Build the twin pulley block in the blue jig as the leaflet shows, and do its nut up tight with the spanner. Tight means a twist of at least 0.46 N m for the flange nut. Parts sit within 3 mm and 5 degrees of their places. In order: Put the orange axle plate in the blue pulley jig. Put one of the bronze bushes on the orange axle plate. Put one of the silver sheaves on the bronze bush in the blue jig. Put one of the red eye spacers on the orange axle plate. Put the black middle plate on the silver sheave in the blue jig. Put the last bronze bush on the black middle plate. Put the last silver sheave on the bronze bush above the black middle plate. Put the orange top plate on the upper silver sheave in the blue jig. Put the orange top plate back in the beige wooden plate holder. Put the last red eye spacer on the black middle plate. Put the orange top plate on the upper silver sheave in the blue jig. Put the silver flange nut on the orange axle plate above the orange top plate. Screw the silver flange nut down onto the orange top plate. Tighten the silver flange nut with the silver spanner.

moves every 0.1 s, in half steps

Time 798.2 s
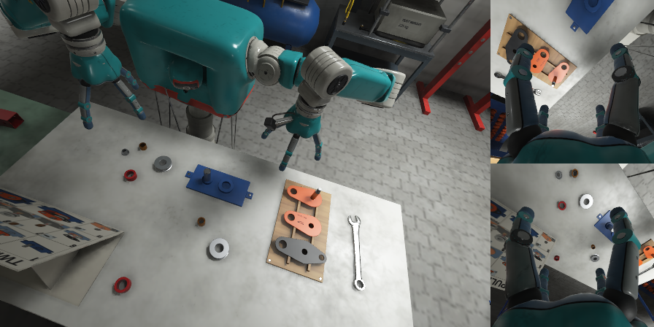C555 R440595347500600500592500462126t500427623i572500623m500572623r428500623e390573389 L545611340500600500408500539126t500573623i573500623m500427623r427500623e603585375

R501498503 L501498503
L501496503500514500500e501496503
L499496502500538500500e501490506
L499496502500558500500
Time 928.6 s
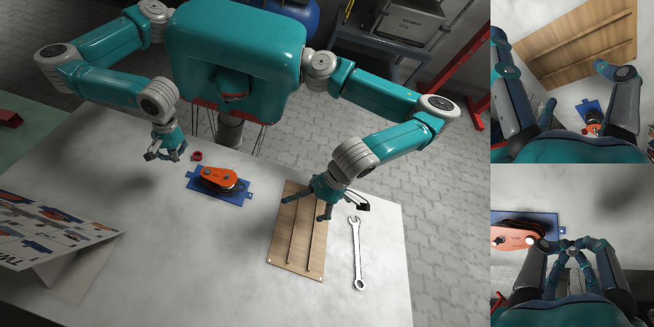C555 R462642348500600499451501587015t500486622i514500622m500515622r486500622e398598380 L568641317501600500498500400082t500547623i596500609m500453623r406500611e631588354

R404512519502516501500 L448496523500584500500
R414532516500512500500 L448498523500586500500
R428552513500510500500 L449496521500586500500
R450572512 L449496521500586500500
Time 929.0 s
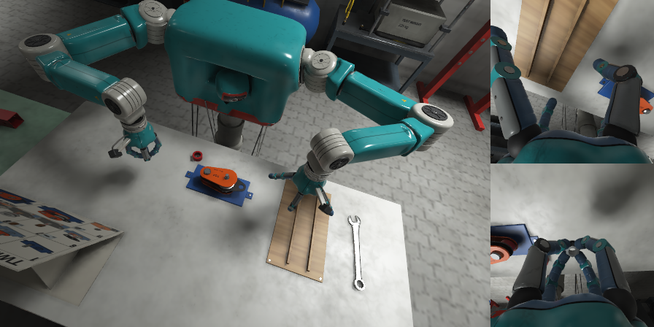C555 R443650352500600500461500592015t500486622i514500622m500515622r486500622e384602392 L557641321501600500438500422082t500547623i596500609m500453623r406500611e624591347

R473582508 L449498521502586501500
R487572505 L451498522502584501500
R493554503 L450494524500584500500
R499540502 L449494525499586502500
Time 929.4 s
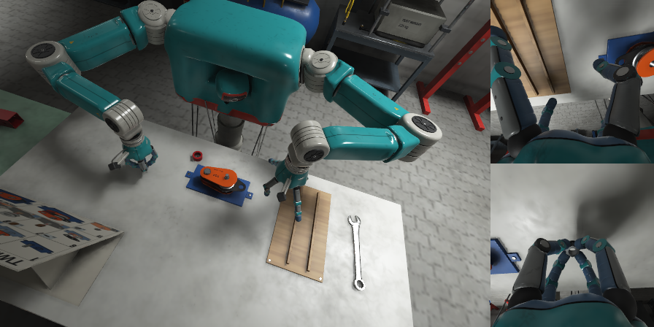C555 R439666353500600500461500592015t500486622i514500622m500514622r486500622e381611396 L545641326501600500403500476082t500547623i596500609m500453623r406500611e616594341

R500532500 L447496524500586500500
R499524502 L447496524500586500500
R499516502 L447496524500586500500
R500508500 L445496523500586500500e445506477
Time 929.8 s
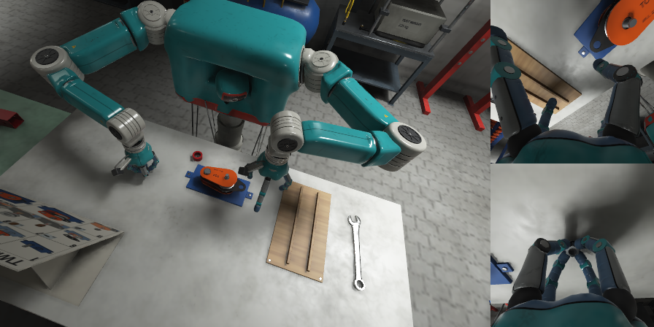C555 R438672353500600500461500592015t500486622i514500622m500514622r486500622e382614396 L533641331500600500409500540082t500547623i596500609m500453623r406500611e605597335

R502504501 L441496522500584500500e443502478
L439498526500584500500
L439498529500586500500
L435496531501586503500
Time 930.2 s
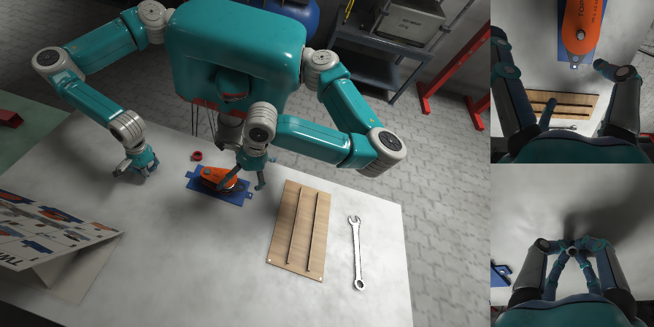C555 R439673353500600500461500592015t500486622i514500622m500514622r486500622e382614396 L520641336500600500452501588082t500547623i596500609m500453623r406500611e591598330

L431498533502586501500
L428506531500584500500
L431516526499578502500
L456530518499558502500
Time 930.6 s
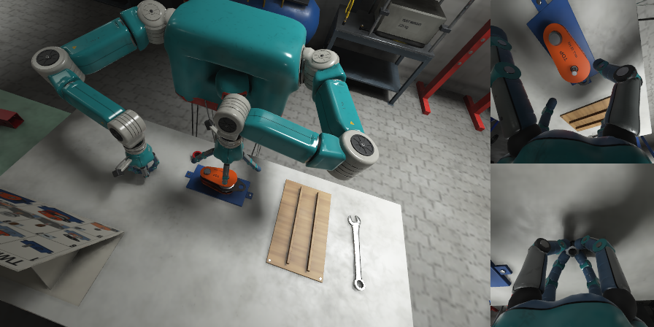C555 R438673352500600500461500592015t500486622i514500622m500514622r486500622e382614396 L506643341500600500506500600082t500547623i596500609m500453623r406500611e575600328

L480538511500536500500
L494526505500518500500
hold
L502498501
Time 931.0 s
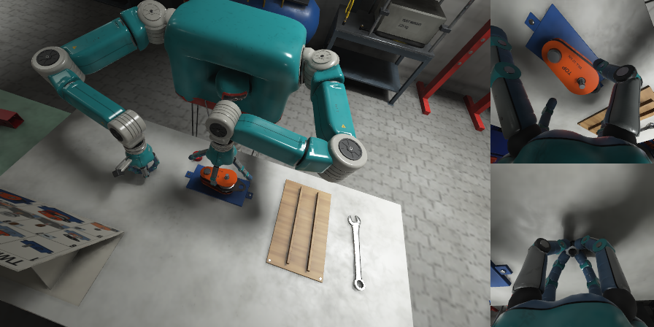C555 R439673352500600500461500592015t500486622i514500622m500514622r486500622e382614396 L502649343500600500530500595082t500547623i596500609m500453623r406500611e572603328

hold
Rt500511494m500483490
hold
hold
Rt500506497i491500495m500491495r510500495 L501508506497500491500
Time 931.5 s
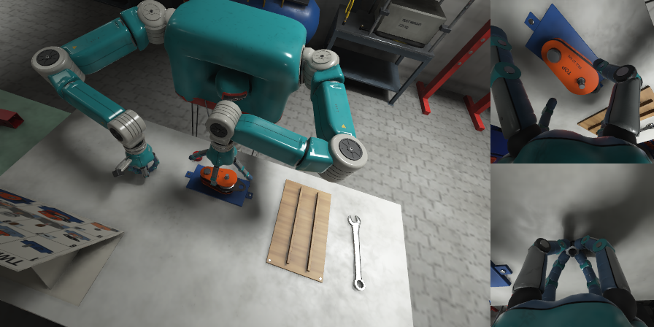C555 R439673352500600500461500592015t500486622i514500622m500514622r486500622e382614396 L502649343500600500530500595082t500547623i596500609m500453623r406500611e572604328

Rt500501500i499500500m500499500r501500500 L502520508495500479500e466486501
R499494502t500499500i502500500m500502500r498500500 L498528506e473482501
Rt500497500i503500500m500503500r497500500 L499530502498500496500e490496500
R502492501t500496500i504500500m500504500r496500500 L504526501e500508500
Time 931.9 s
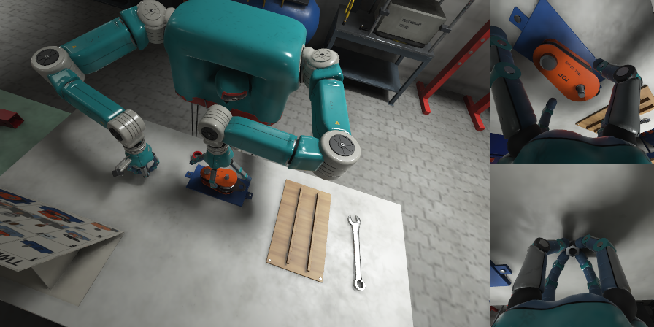C555 R438673353500600500461500592018t500485623i516500623m500516623r484500623e382614396 L502655344509600498530499595082t500547623i596500609m500453623r406500611e567602328

R500490500t500491500i508500500m500508500r492500500 L503518502
R499482502t500484500i516500500m500516500r484500500 L501508503
R501472503t500483500i517500500m500517500r483500500
R502462501
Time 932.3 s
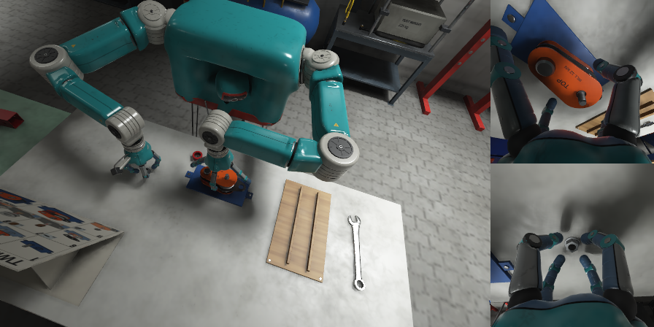C555 R438670352500600500461500592046t500470623i529500623m500529622r471500623e381613396 L502659344509600497530500595082t500547623i596500609m500453623r406500611e567603328

R502452501m500507500
R500448500
R501450498
R501460498
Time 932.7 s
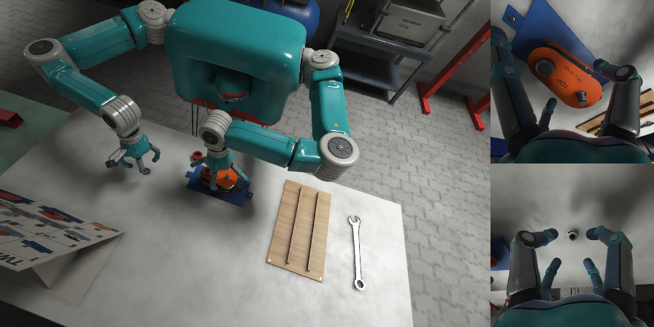C555 R438661352500600500461500592059t500464623i536500623m500536622r465500623e381607395 L502659344509600497530500595082t500547623i596500609m500453623r406500611e567603328

R501474503
R501486503
hold
hold
Lt500496500m500504500r498500498
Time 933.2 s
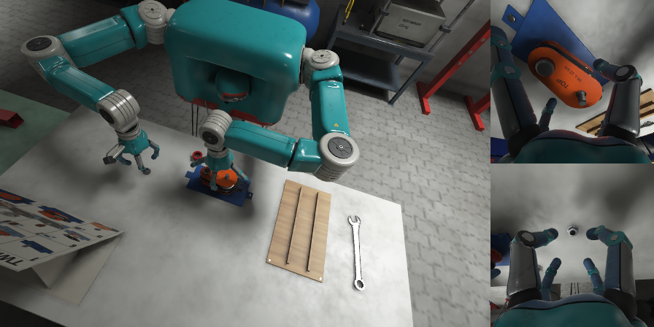C555 R438657352500600500461500592059t500464623i536500623m500536622r464500623e381606395 L502659344509600497530500595082t500547623i596500609m500453623r406500611e567603328

L500496500t500488500m500512500
Lt500488500m500512500
Lt500489500m500512500
Lt500496499m500506499
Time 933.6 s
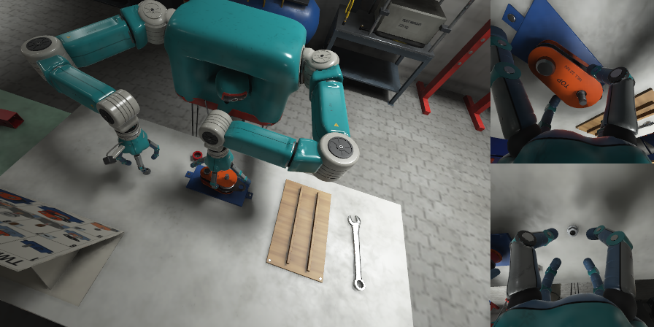C555 R438657352500600500461500592059t500464623i536500623m500536622r464500623e381606395 L502659344509600497530500595060t500536623i596500609m500463623r407500611e567603328

Lt500492498i496500503m500512497r500500499
Lt500487496i495500504m500520494r502500502
Lt500486496i495500504m500520494r504500503
Lt500485496i495500504m500521494r505500503
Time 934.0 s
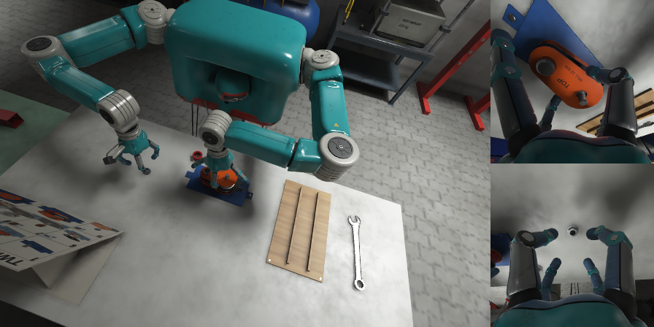C555 R438657352500600500461500592059t500464623i536500623m500536622r464500623e381606395 L502659344509600497530500595056t500535623i592500612m500465623r409500613e567603328

Li495500504r505500503
Li494500504r506500504
Li494500504r506500503
Li494500504r506500503
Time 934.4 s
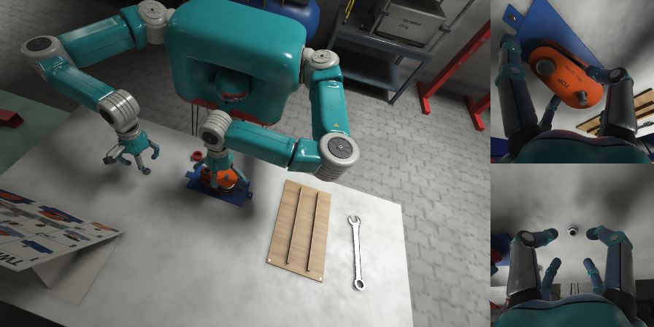C555 R438657352500600500461500592059t500464623i536500623m500536622r464500623e381606395 L502659344509600497530500595056t500534623i586500616m500465623r416500618e567603328

Li494500503r506500503
L502494501502500504500i494500503r506500503
L502492501505500511500
L504490501505500513500i495500502
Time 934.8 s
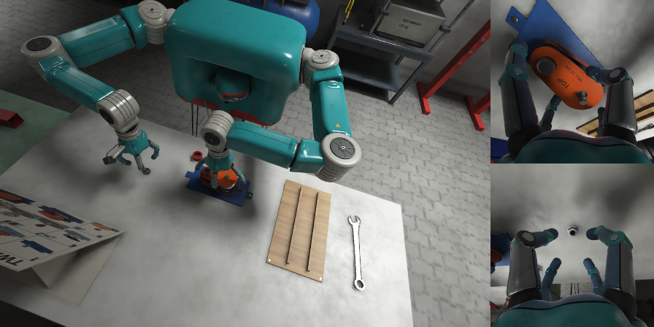C555 R438657352500600500461500592059t500464623i536500623m500536622r464500623e381606395 L502658344505600499530499595056t500534623i579500620m500465623r423500621e570604328

L504490501504500512500
L502490501502500508500
L502490501502500504500
L502486501
